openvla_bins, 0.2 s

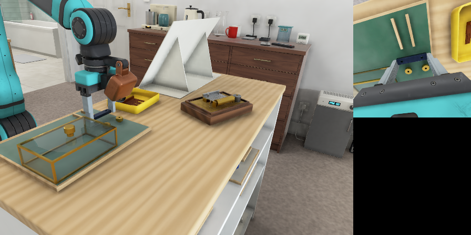R -208 -15 701, -5 91 42, 50 -34 79, 71. Camera 334, 5 -90 -42

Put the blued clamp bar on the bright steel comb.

128 127 127 128 128 128 149
